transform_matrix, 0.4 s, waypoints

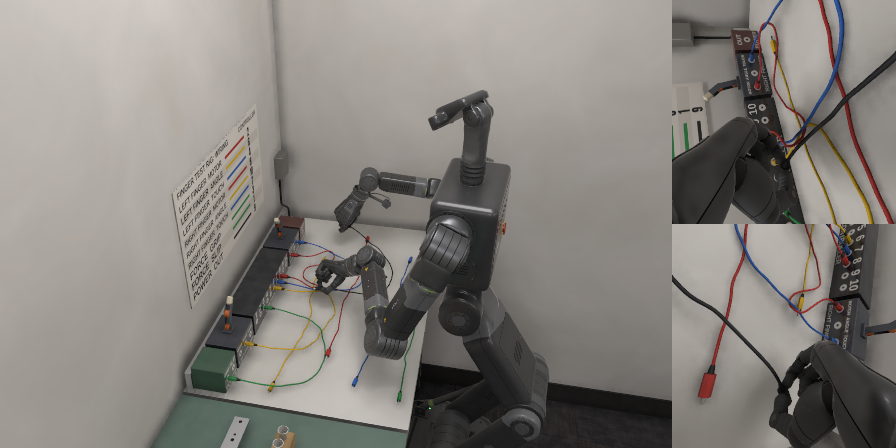R 470 -398 56, 26 -44 -86, 40 86 -32, 2, tips 19 34 107, 18 58 108, 6 45 63, -10 43 56, -22 42 50. L 433 -9 54, 55 52 -65, -64 76 6, 3, tips 18 -34 106, 18 -58 108, 6 -45 62, -10 -43 55, -22 -42 50. Base. Camera -180 1482 1296, 29 -80 -53, -94 -34 -1
right matrix: -0.878 0.401 0.259 0.470 0.264 0.860 -0.438 -0.398 -0.398 -0.316 -0.861 0.056; gripper: 0.002; thumb: 0.019 0.034 0.107; index: 0.018 0.058 0.108; middle: 0.006 0.045 0.063; ring: -0.010 0.043 0.056; little: -0.022 0.042 0.050
left matrix: -0.530 -0.642 0.554 0.433 -0.388 0.764 0.515 -0.009 -0.754 0.058 -0.654 0.054; gripper: 0.003; thumb: 0.018 -0.034 0.106; index: 0.018 -0.058 0.108; middle: 0.006 -0.045 0.062; ring: -0.010 -0.043 0.055; little: -0.022 -0.042 0.050
base: 0.000 0.000 0.000

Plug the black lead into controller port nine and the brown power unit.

right matrix: -0.864 0.215 0.456 0.514 0.064 0.944 -0.324 -0.378 -0.500 -0.251 -0.829 0.055; gripper: 0.000; thumb: 0.020 0.051 0.096; index: 0.022 0.042 0.097; ring: -0.010 0.043 0.055; little: -0.021 0.041 0.050
left matrix: -0.688 -0.435 0.581 0.482 -0.212 0.886 0.412 -0.046 -0.694 0.161 -0.702 0.054; gripper: 0.000; thumb: 0.021 -0.055 0.094; index: 0.023 -0.038 0.095; middle: 0.006 -0.046 0.062; ring: -0.011 -0.043 0.055; little: -0.021 -0.041 0.051
